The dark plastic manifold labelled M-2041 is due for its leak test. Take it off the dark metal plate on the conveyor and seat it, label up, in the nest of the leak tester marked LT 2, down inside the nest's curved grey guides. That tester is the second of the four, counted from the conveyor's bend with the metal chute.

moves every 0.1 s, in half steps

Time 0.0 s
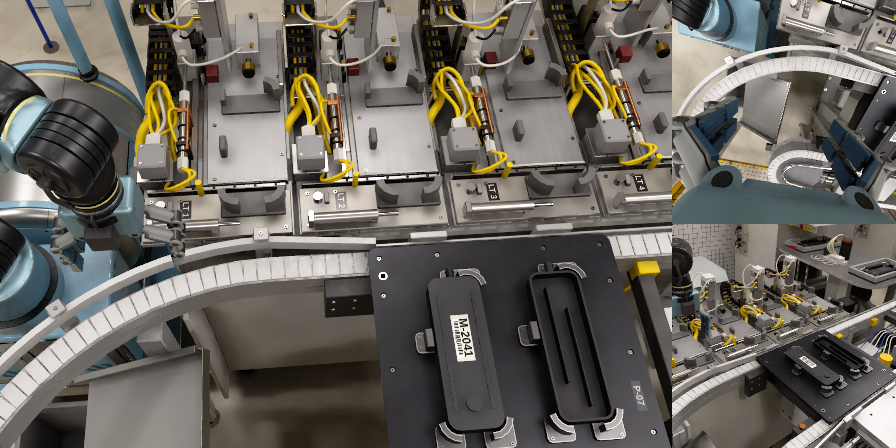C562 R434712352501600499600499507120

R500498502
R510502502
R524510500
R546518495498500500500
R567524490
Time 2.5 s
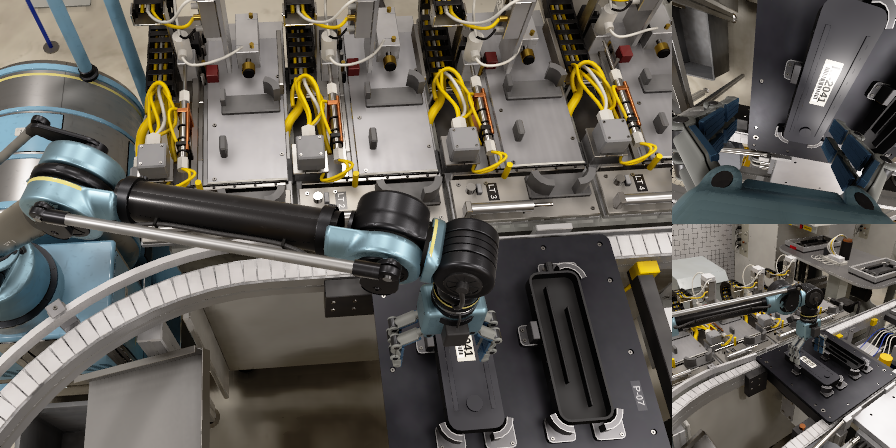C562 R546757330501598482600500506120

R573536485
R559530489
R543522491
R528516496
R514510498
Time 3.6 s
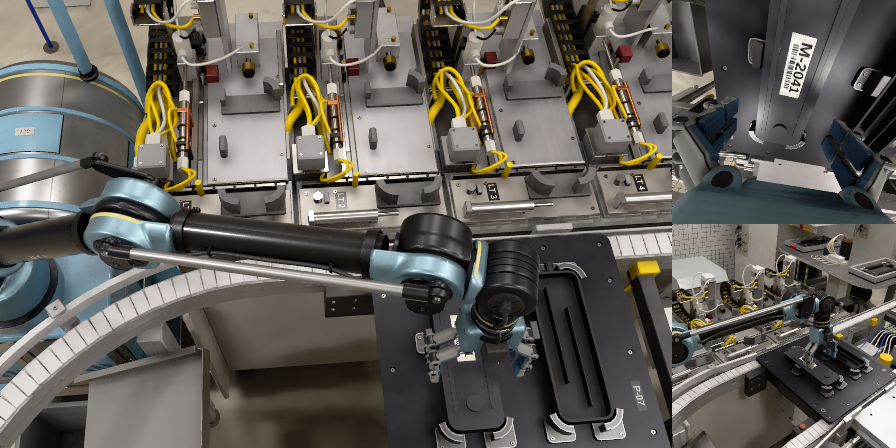C562 R559764327502598481600499506120

hold
R501496504
hold
hold
R498512500
R497524496
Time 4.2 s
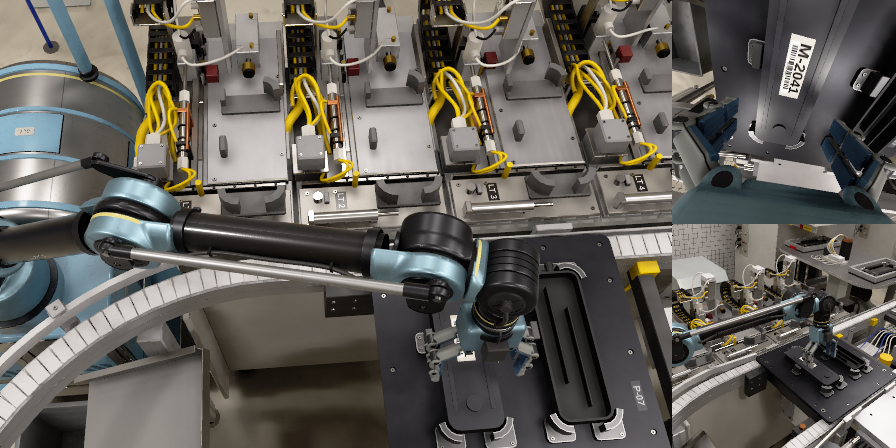C562 R559765327502598481600499506120

R499538494
R501544496500498500500
R502540498
R500532498
R500524498
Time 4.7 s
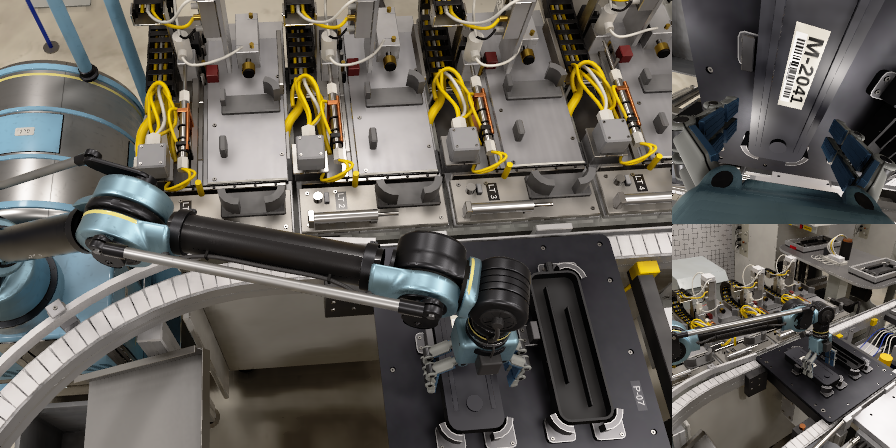C562 R559776325502598481600499507120

R500516498
hold
R500500502
R500498502500500500460
R500500502500500500460
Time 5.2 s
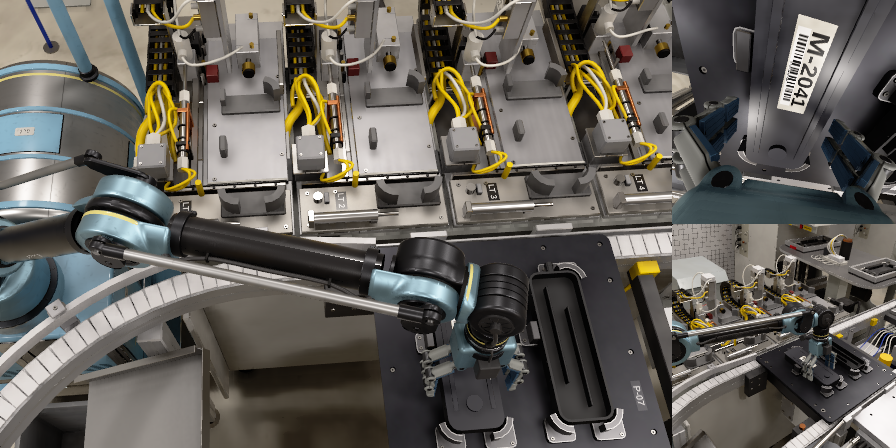C562 R559778325502598482600499507116

R500500502500500500460
R500500502500500500460
R500500500500500500490
R498498502500500500490
R498498502500500500490
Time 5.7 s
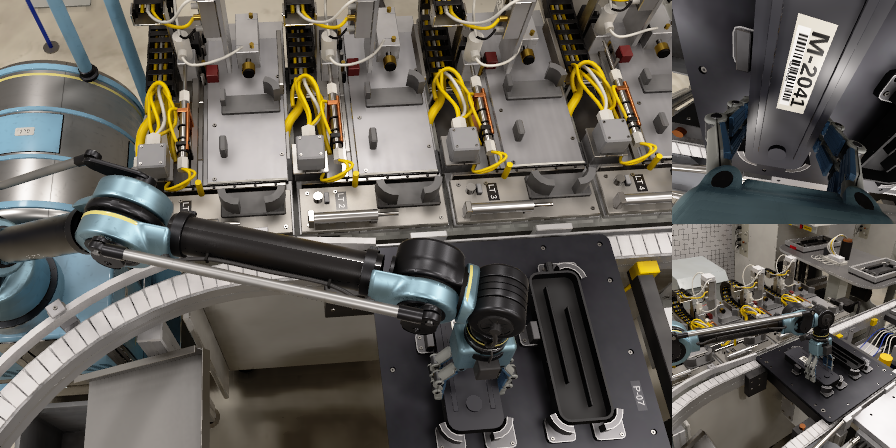C562 R559778325502598482600499507090

hold
hold
R500498502
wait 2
R500484502
R500466502
R499446504
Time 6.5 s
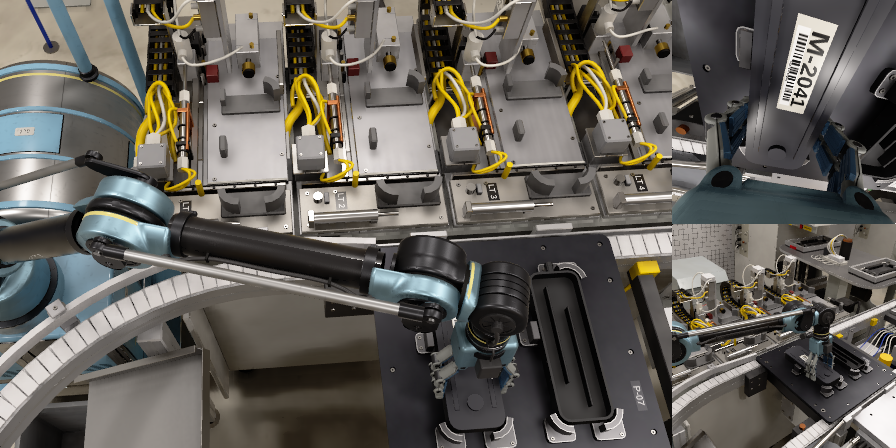C562 R559775325502598482600499507090

R498434512
R491442548
R483460586
R478478608
R479490614
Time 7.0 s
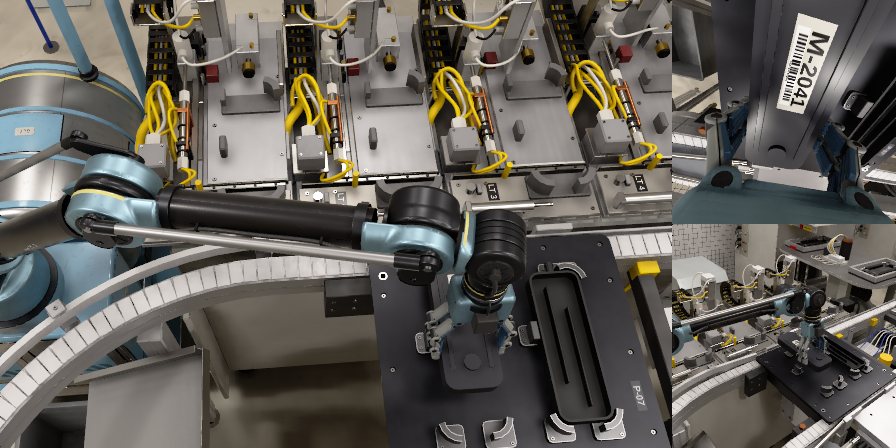C562 R556763340502598481600499507090

R482496612
R484496610
R482496608
R480496610
R482496610
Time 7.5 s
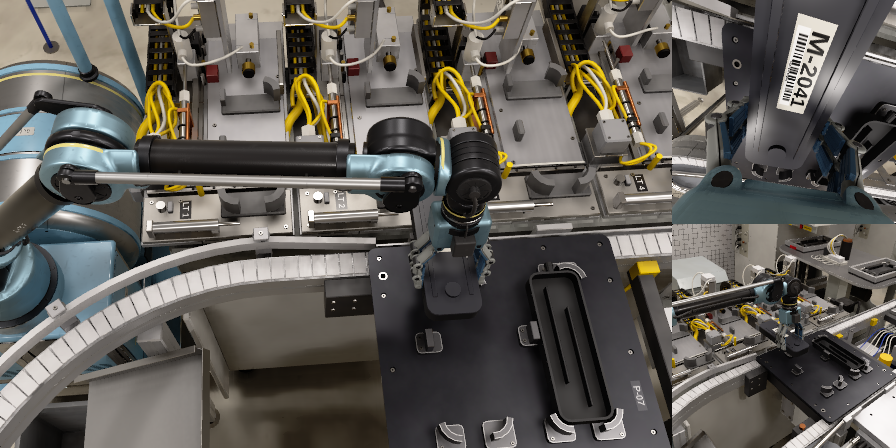C562 R551763370502598481600499507090

R482494610
R484496608
R484498608
R484500610
R484500612
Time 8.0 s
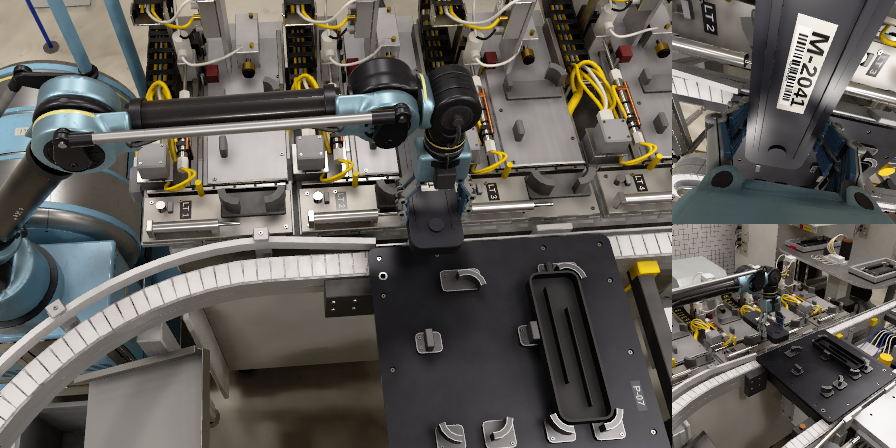C562 R547763400502598481600499507090

R482498610
R478498607
R479502602
R483508600
R486518585
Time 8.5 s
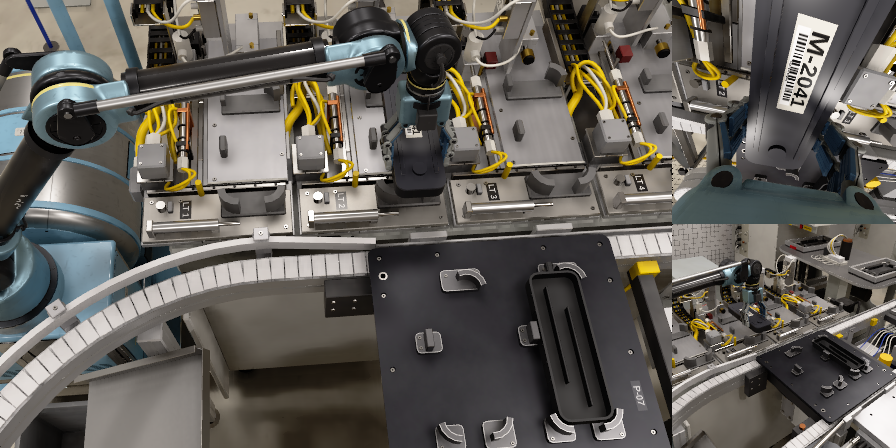C562 R542764428502598481600499507090

R488524567
R492526540
R497524519
R499512506
R500502502
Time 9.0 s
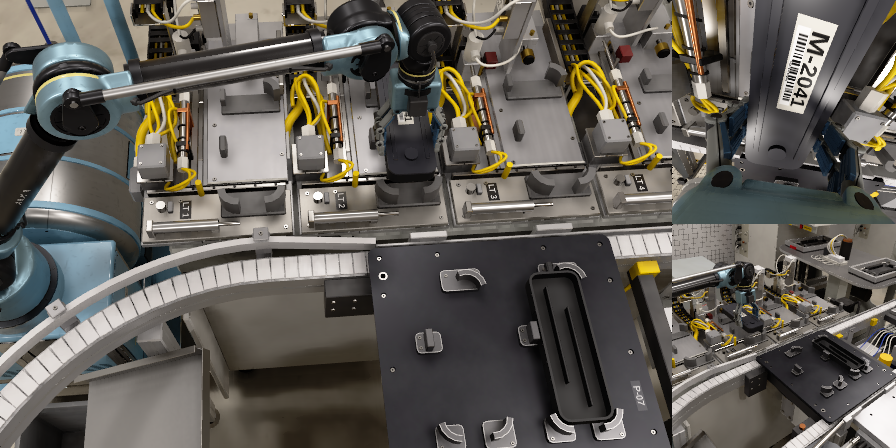C562 R540770438502598481600499507090

R500498502
R500498502502500500500
hold
hold
R498502502
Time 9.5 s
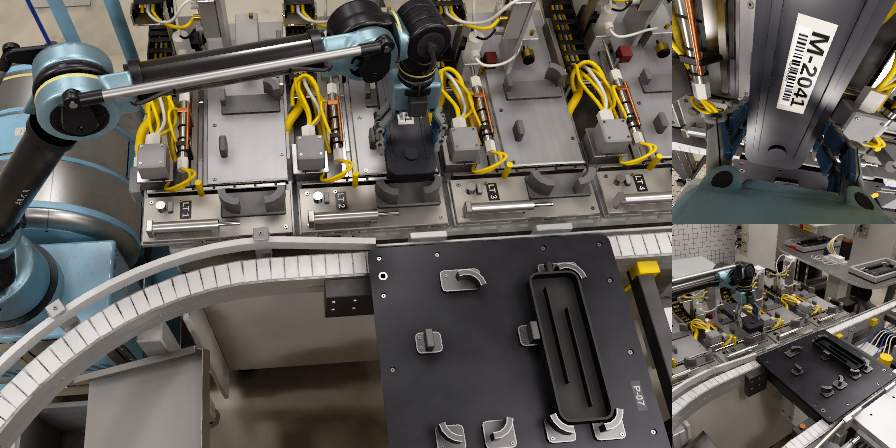C562 R540770438502598482600499507090

R499508504
R499512506
R499516504
R498524502
R500532502
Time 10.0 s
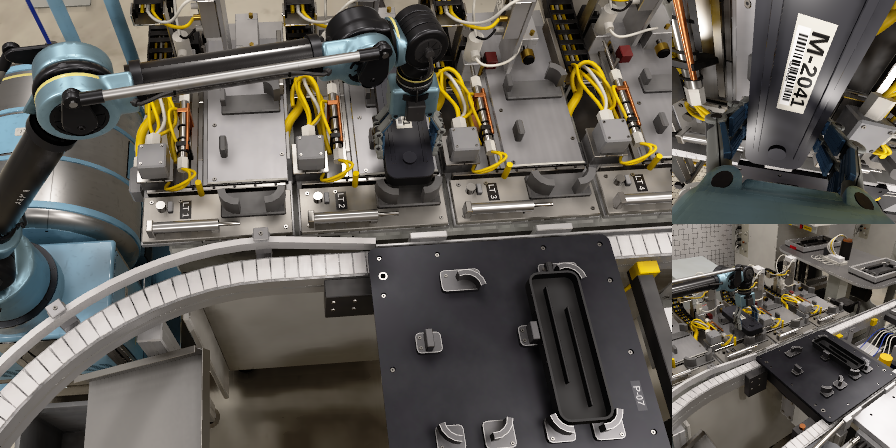C562 R540775438502598482600499507090

R501532504
R501530504
R500524502
R500518502
hold
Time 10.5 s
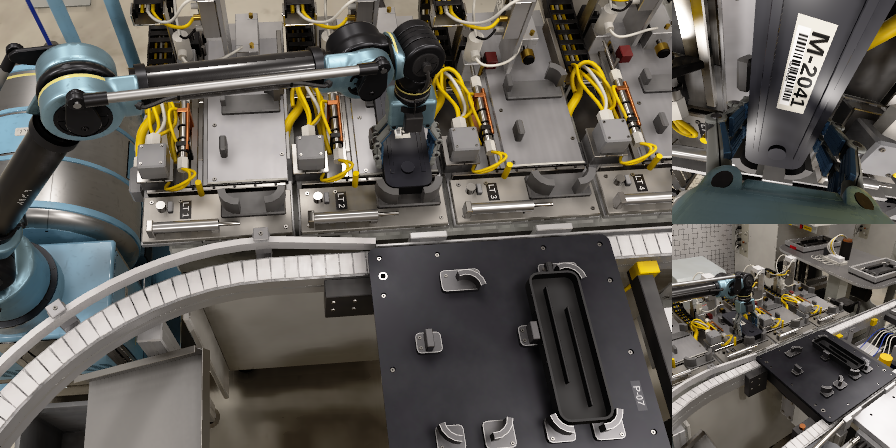C562 R540783438502598482600499507090

R500500502
hold
hold
R500500502500500500518
hold
hold
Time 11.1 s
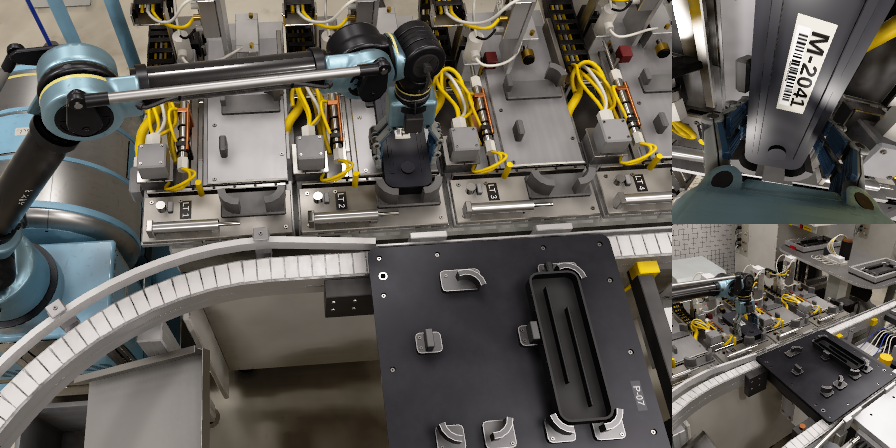C562 R540783438502598482600499507101

hold
R500498502
hold
R500496502
R500484502
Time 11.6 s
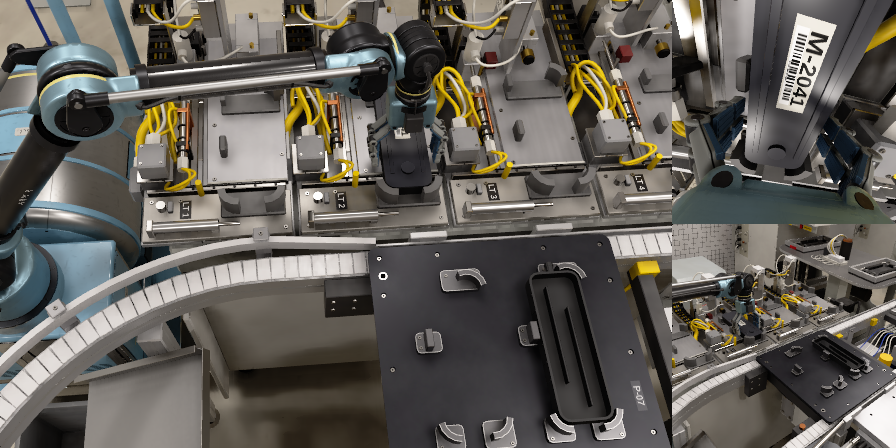C562 R540783438502598482600499507108

R498470502
R498456502
R500442502500500500505
R500426502
R500418502500500500509
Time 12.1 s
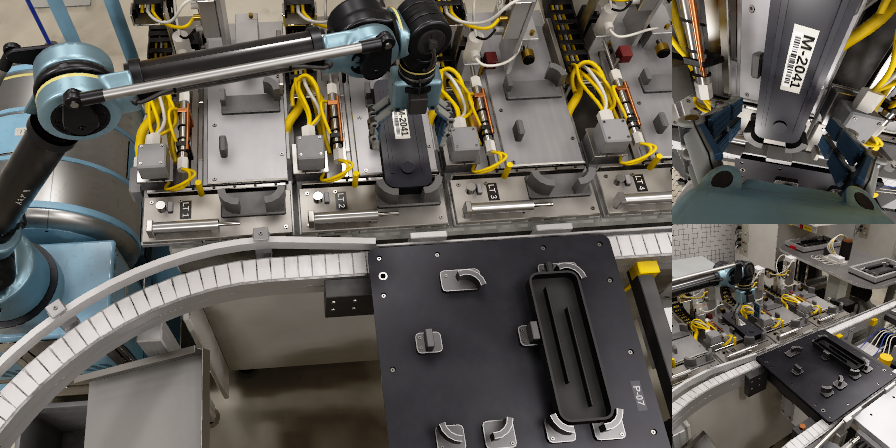C562 R540767438502598482600499507114

R500424500
R500438500500500500504
R500456500
R498470502
R500484502
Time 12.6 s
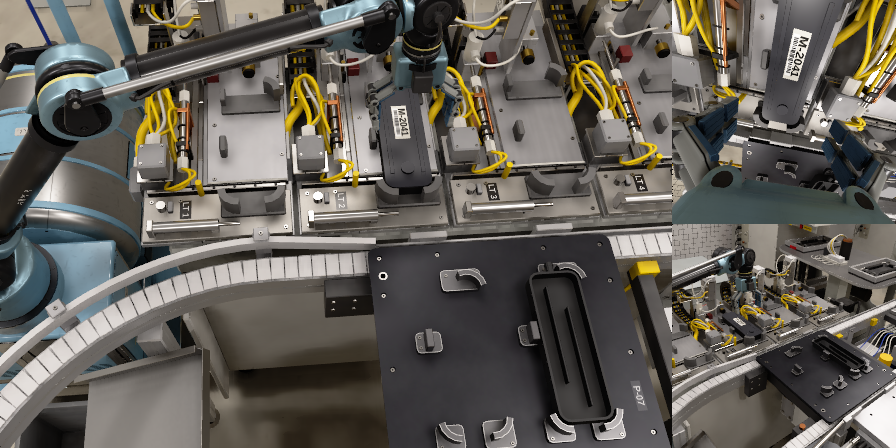C562 R540754438502598482600500507120

hold
R500500502
hold
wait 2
R500500502
R500502502
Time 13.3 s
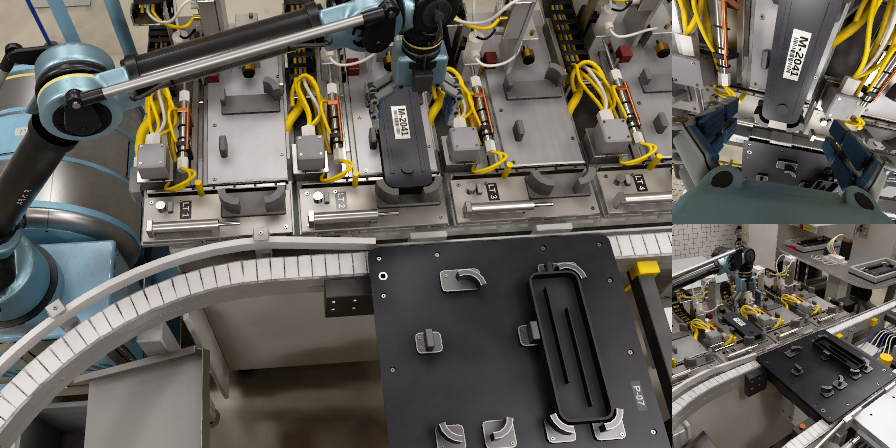C562 R540754438502598482600499507120

hold
hold
hold
hold
hold
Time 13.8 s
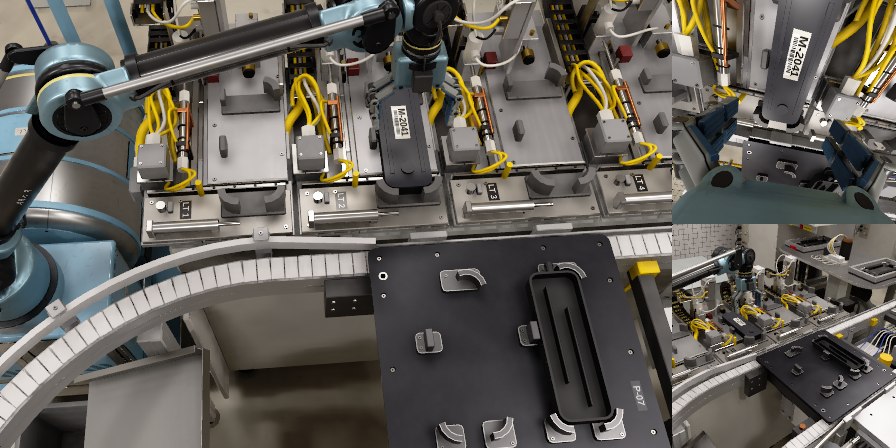C562 R540754438502598482600499507120

hold
hold
hold
hold
hold
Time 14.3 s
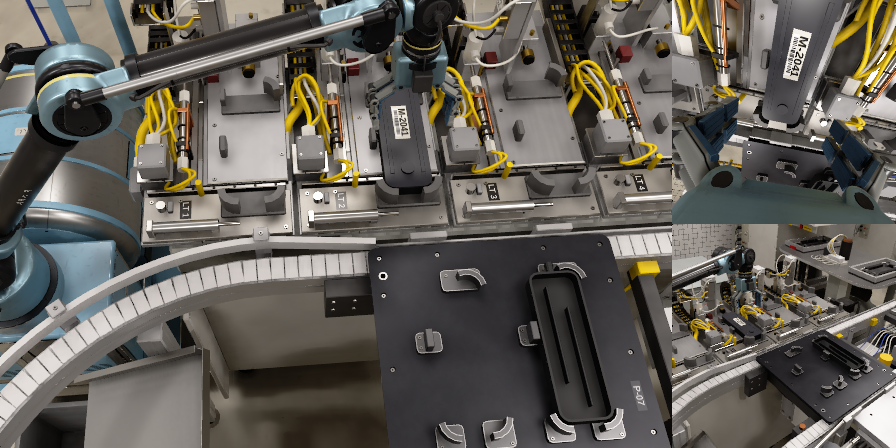C562 R540754438502598482600499507120

done
